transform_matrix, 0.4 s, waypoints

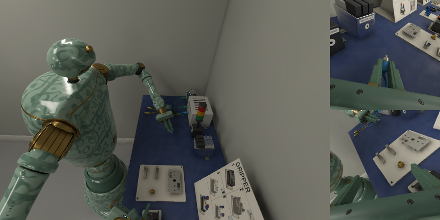R 318 -322 127, 24 83 -50, 88 -40 -24, 110. L 480 114 73, 40 -77 -49, -88 -47 2, 13. Base. Camera 418 -552 835, 2 75 -66, 100 0 3
right matrix: 0.400 0.883 0.244 0.318 0.384 -0.403 0.831 -0.322 0.832 -0.239 -0.501 0.127; gripper: 0.110
left matrix: 0.244 -0.882 0.403 0.480 -0.425 -0.471 -0.773 0.114 0.872 0.017 -0.490 0.073; gripper: 0.013
base: 0.000 0.000 0.000

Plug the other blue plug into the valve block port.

right matrix: 0.400 0.883 0.244 0.318 0.383 -0.403 0.831 -0.323 0.832 -0.239 -0.500 0.126
left matrix: 0.452 -0.591 0.669 0.518 -0.300 -0.806 -0.510 0.064 0.840 0.030 -0.541 0.075; gripper: 0.000
